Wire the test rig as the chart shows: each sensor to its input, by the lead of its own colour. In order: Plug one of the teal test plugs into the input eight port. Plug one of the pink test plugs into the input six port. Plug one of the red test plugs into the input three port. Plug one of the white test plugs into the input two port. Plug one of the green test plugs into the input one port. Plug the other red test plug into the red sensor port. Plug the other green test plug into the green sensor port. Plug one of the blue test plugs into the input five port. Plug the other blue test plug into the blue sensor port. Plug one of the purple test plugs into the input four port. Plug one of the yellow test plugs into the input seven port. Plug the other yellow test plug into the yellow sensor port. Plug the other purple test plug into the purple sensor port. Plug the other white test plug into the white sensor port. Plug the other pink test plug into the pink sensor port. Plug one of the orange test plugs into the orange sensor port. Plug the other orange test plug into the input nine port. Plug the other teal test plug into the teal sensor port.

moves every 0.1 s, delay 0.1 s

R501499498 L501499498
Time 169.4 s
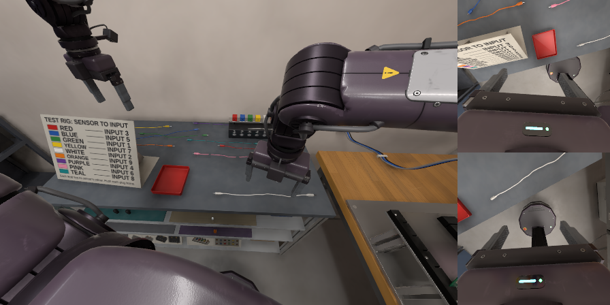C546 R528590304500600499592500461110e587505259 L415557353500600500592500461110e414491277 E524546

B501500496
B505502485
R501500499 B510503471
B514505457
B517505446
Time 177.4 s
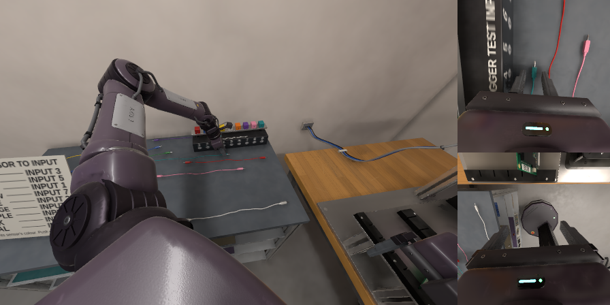C545 R575589252500600499525500403110e604507183 L494649396533594504513500401033e440535338 E542545

L500505499
L500502499
hold
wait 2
L499499498500500500467
hold
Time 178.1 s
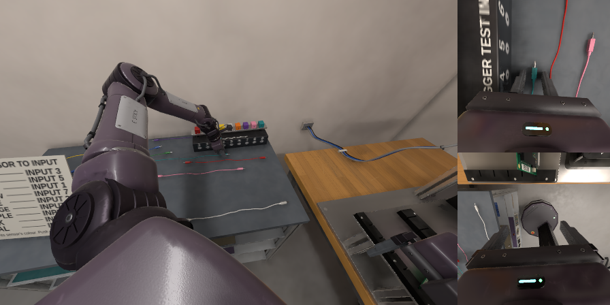C545 R575589252500600499525500403110e604507184 L494652396533594504513500401033e441537339 E542545

hold
hold
hold
hold
hold
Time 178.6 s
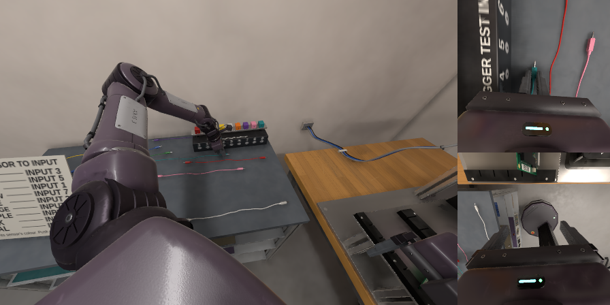C545 R575589252500600499525500403110e604507184 L494652396534594504513500401011e441537339 E542545

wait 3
L500494499
L501488498
L501477497
L501468495
L500460489
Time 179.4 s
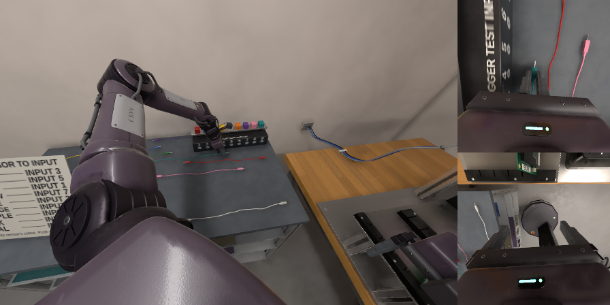C545 R575589252500600499525500403110e604507183 L494647396534594504513500401011e439535338 E542545

L499456482e482477485
L497457476e478479482
L495458472e475483480
L495459471e475485479
L496459471499499500500e478486479
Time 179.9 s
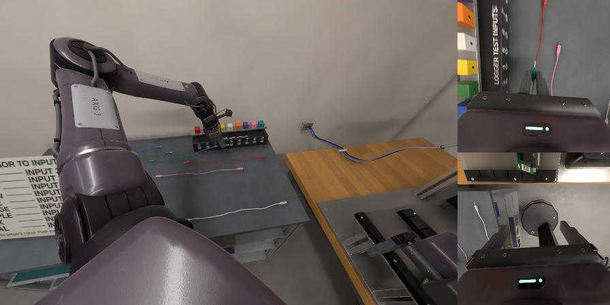C545 R575589252500600499525500403110e604507184 L493625386534594505513500401011e426524329 E542545

L496460470e480487478
L496459469e482487477
L495459469e483486476
L495459469500499500500e485486475
L494460470e487487474
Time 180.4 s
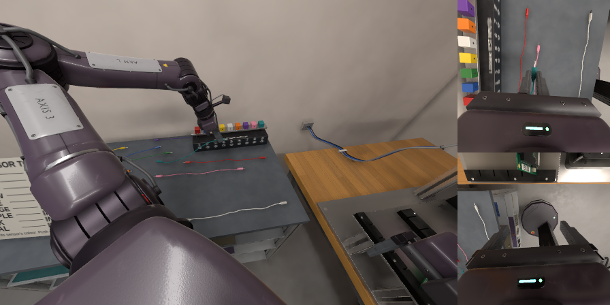C545 R575589252500600499525500403110e605507184 L491603371534594505514500401011e414517315 E542545

L494462470
L496466474
L497472479
L497480485499499501500
L498487490
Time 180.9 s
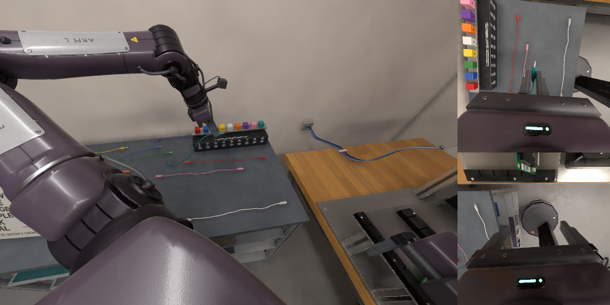C545 R575589253500600499525500403110e605507184 L489584357534594506515500401011e407512302 E542545

L499493495500500500500
hold
L500499498
hold
hold
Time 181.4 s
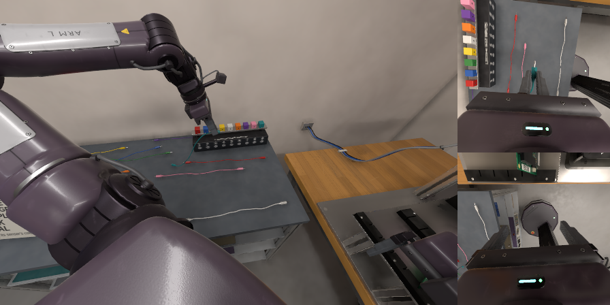C545 R575589253500600499525500403110e605507184 L488581355534594505516500401011e407511300 E542545

hold
L500499499
L499498501
L499498502e501502505
Le501503505
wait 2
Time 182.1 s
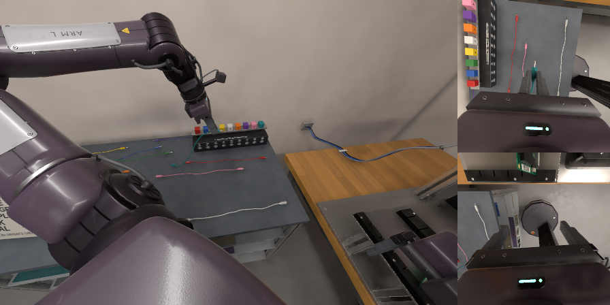C545 R575589253500600499525500403110e605507184 L488580356534594505516500401011e407512301 E542545

hold
hold
hold
L500500497
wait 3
L503498496500500499500
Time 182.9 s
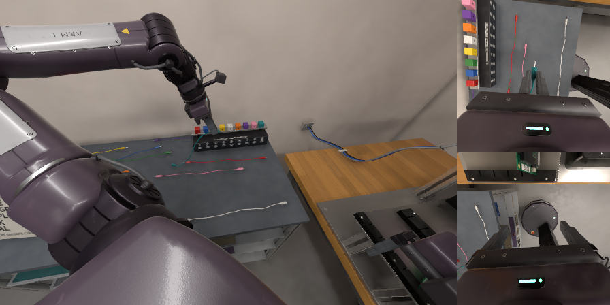C545 R575589253500600499525500403110e605507184 L488581355534594505516500401011e406512301 E542545

L507498493500499496500
L514499487500499493500
L520499481500499490500
L527498476500498487500
L532497471499498485500
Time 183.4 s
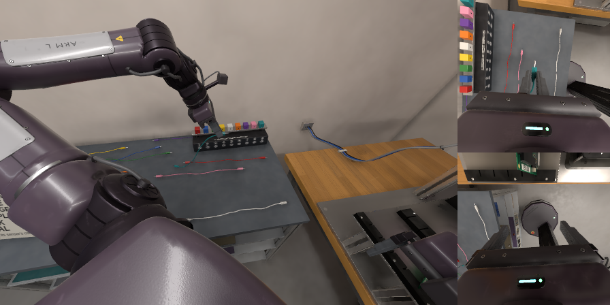C545 R575589253500600499525500403110e605507184 L494580350543590506517498402011e402518300 E542545

L535497469499497484500
L536496471499497485500
L537493474499496487500
L537492478499495489500
L532493483499496492500
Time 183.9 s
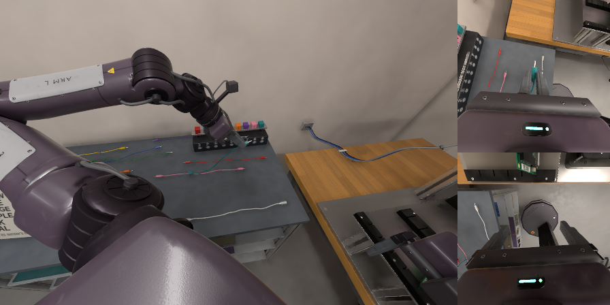C545 R575589253500600500525500403110e605507184 L513579336565575508522491403011e397531302 E542545

L527494488499497495500e516519532
L525495490499497497500e524533542
L520495494499496497500e533556548
L516495497499496498500e542564545
L514495496500497499500e543546535
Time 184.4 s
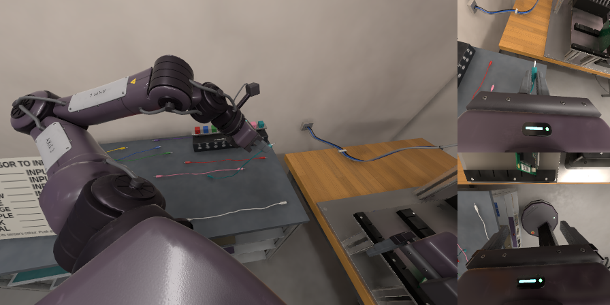C545 R575589253500600499525500403110e604507184 L529575330572569511528487405011e407548321 E542545

L514497495500498500500e538526525
L514497494500498500500e533515520
L517495494499497499500e532507517
L527492494498495499500e541499521
L537492494498493498500e549491521
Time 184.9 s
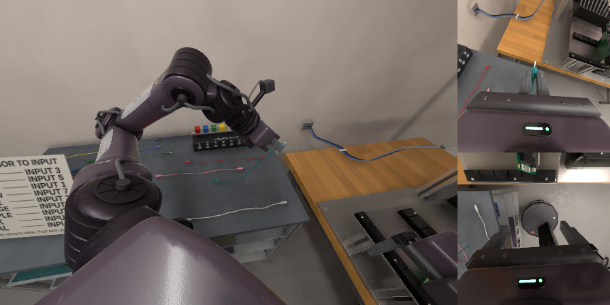C545 R575588253500600500525500403110e604507184 L537573328572568514533485407011e427562335 E542545

L541496498499491499500e550486518
L537501505499489500500e543482512
L524512515499487502500e527486507
L510520523499485504500e515489504
Re501499502 L499526529500485505500e504489501
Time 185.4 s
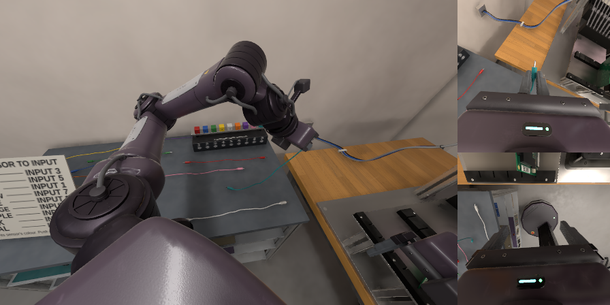C545 R575588252500600499525500403110e604507184 L556574331568569525549482415011e449555343 E542545

Re501499502 L493530532500486506500e497486500
L491531532500486506500e497484499
L491529531499486506500e501483499
L491529531499486506500e507484500
L491529531499487507500e510487500
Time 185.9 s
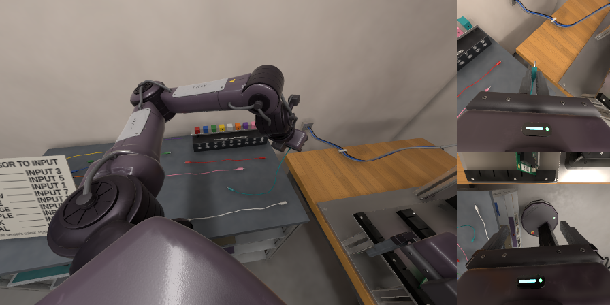C545 R575588252500600499525500403110e604507184 L554590348551576541572488432011e450547343 E542545

L491530531498487507500e513494501
L491531530498486506500e516504502
L490531530498485506500e518507502
L490530529497485505500
L491528527496486504500
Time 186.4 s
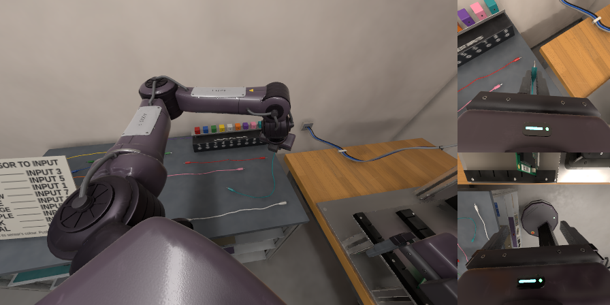C545 R575589252500600499525500403110e604507184 L549608366529582549589496454011e457546343 E542545

L491527526496485504500
L491528524495485503500
L492528522495485502500
L491528521495485502500
L491527520494485501500
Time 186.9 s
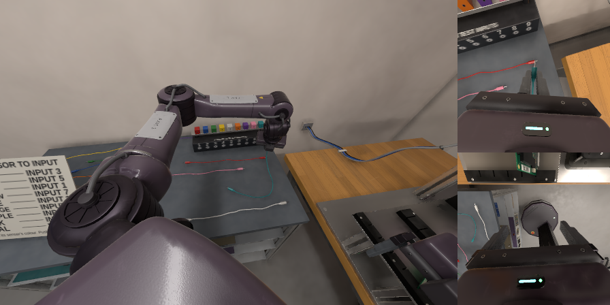C545 R575589252500600500525500403110e604507184 L544624380509588546598499481011e466551344 E542545

L492527520494485500500
L493527522494486500500
L493527525495486499500
L492525527496487499500
L493519527497492500500
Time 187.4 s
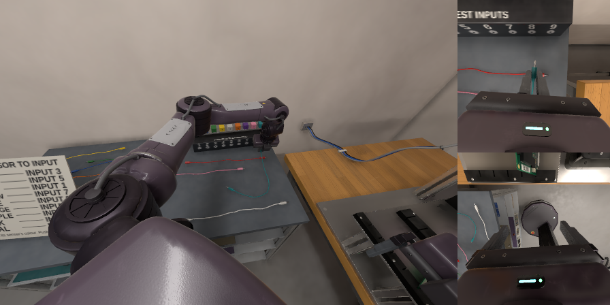C545 R575589252500600500525500403110e604507184 L540640393497593536600500509011e476558342 E542545

L494511524499497500500
L496504517
L498501510
hold
L499499500
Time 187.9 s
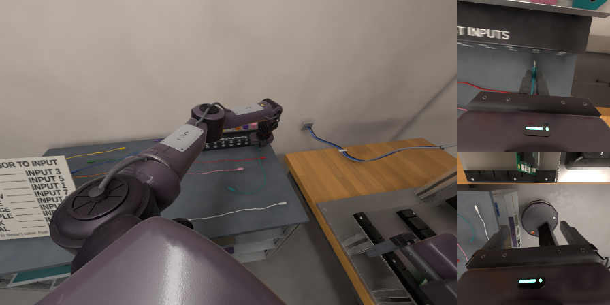C545 R575589252500600500525500403110e604507183 L538647405494594533599500517011e484562339 E542545

hold
hold
L499499499
L499498501
L499498502
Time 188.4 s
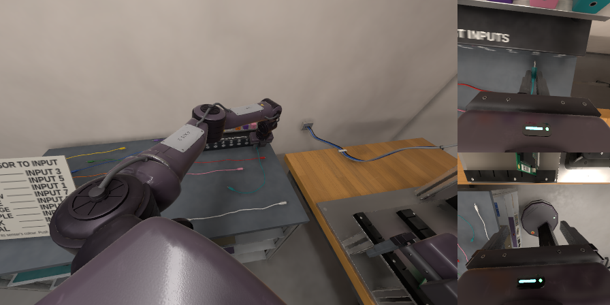C545 R575589252500600500525500403110e604507184 L538647406494594533599500517011e484562339 E542545

L499499503
L498499503
L498499502
hold
hold
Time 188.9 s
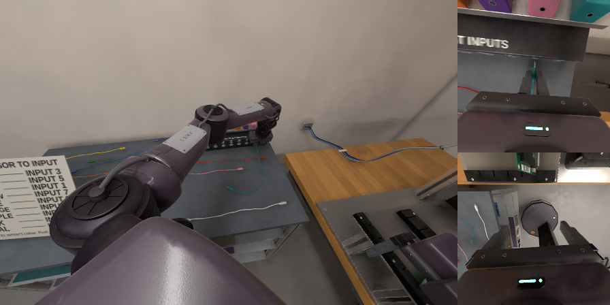C545 R575589252500600499525500403110e604507184 L538647408494594533599500517011e486562338 E542545

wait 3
L498498499
hold
hold
L498499498
hold
hold
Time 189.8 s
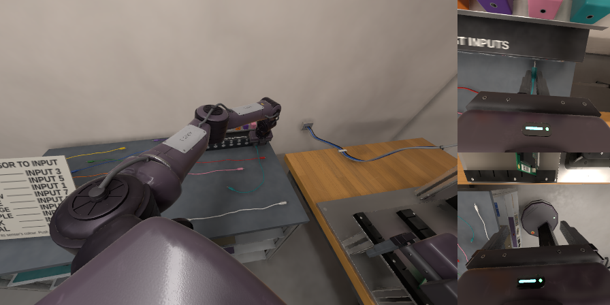C545 R575589252500600500525500403110e604507184 L537646408494594533599500517011e486562339 E542545

L499499499
hold
L498499501
L498499502
L498499502
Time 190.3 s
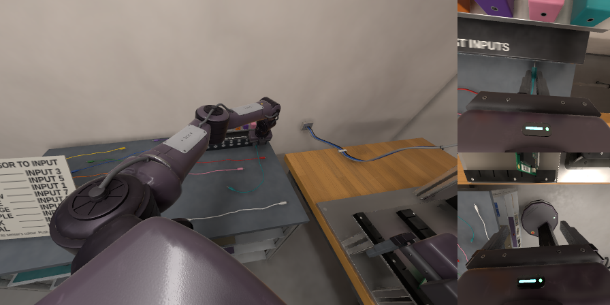C545 R575589252500600500525500403110e604507184 L537646409494594533599500517011e487562338 E542545

L498499503500499500500
L498499503
L498499503
L498499504
L497499504
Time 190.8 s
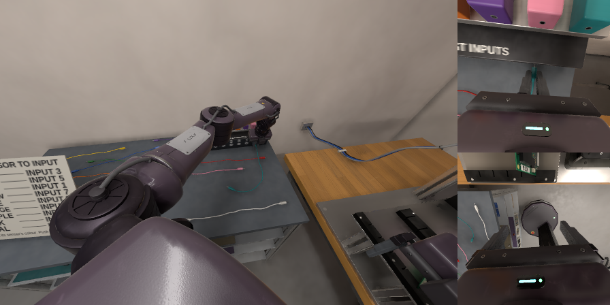C545 R575589252500600500525500403110e604507184 L537646411494594533598500518011e490562337 E542545

L498499504
hold
hold
L497499504
L497499505
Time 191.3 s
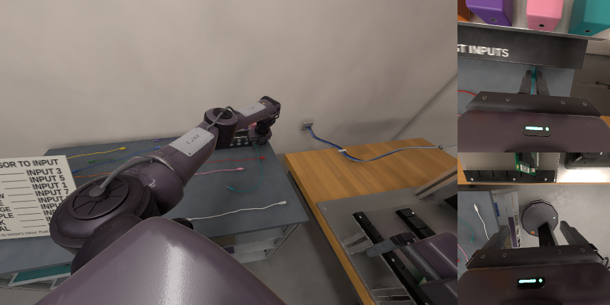C545 R575589252499600500525500403110e604507184 L537646411494595532598501518011e492563337 E542545

L497500505
L497500506
hold
hold
hold
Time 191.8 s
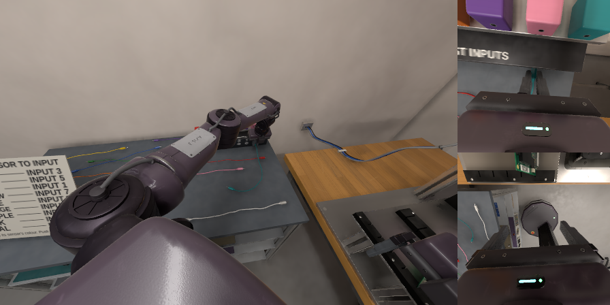C545 R575589253499600500525500403110e604507184 L537646413494594532598500517011e494563336 E542545

L497500503
L497500504
L496500505
hold
L496500506
hold
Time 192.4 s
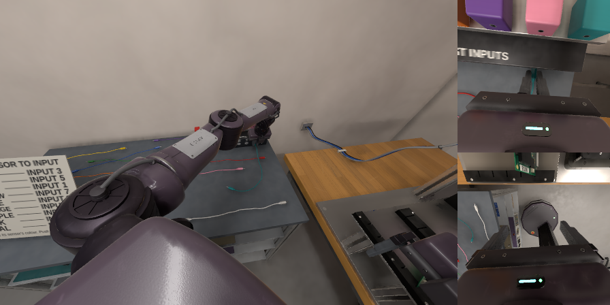C545 R575589253499600500525500403110e604507185 L537646413494595532599501517011e496564335 E542545

hold
L497500504
L497499502
L497499501
L497499500
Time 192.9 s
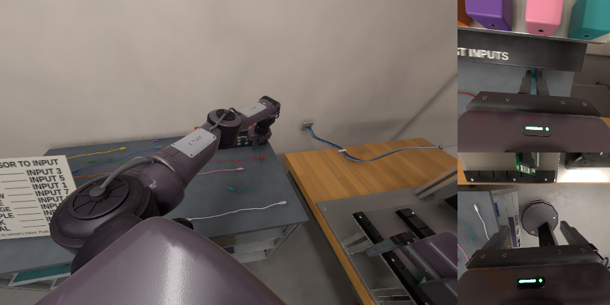C545 R575589253499600500525500403110e604507184 L537646412494594532598501517011e494563335 E542545

L497499498
L498499497
L498498496
hold
hold
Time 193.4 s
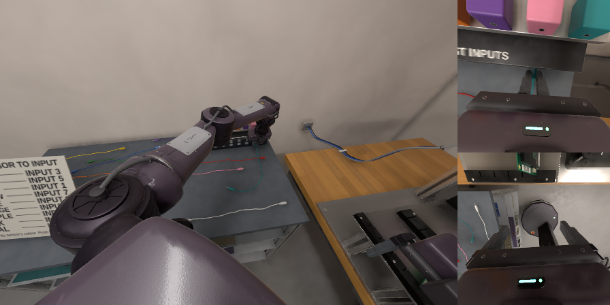C545 R575589252500600499525500403110e604507183 L537646412494594533599500517011e490562337 E542545

hold
L498498496500500500519
hold
hold
hold
hold
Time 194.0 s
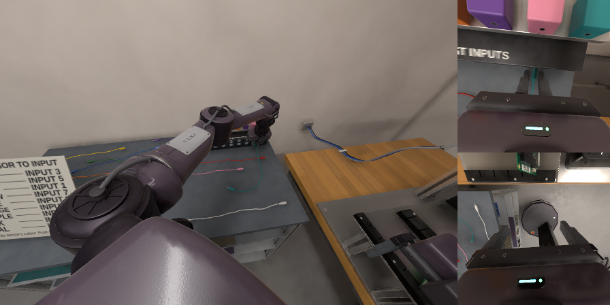C545 R575589252500600500525500403110e604507183 L536646411494594533599500517025e490562337 E542545

L499499498
hold
hold
hold
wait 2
L498494497
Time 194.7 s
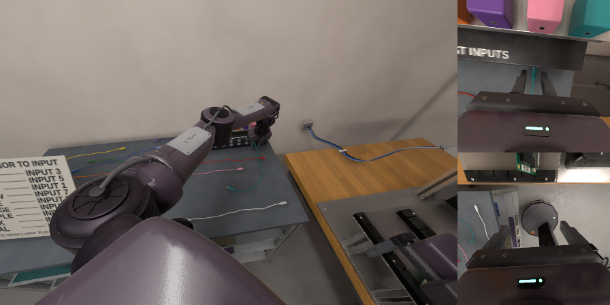C545 R575589252500600499525500403110e604507184 L537646411494594533599500517030e490563337 E542545

L498487497
L498477497
L499470495500501500500
L497468492500506500500
L495471489500511500500
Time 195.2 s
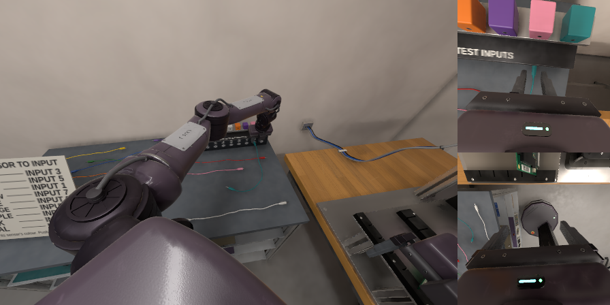C545 R575589252500600499525500403110e604507183 L537638411495594533599500517030e486558339 E542545

L492481487500514500500e472488508
L491491486499516500500
L491497487499516500500
L492499487500516500500
L492500486500517500500
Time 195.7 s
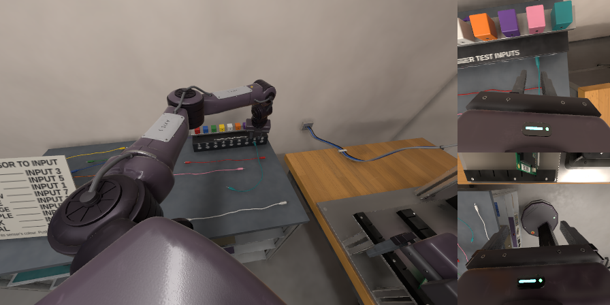C545 R575589252500600500525500403110e604507184 L533629405503594533600500490030e469552343 E542545

L492501485500517500500
L492501486500516500500
L492501486500516500500
L492501486500517500500
L491501487500517499500
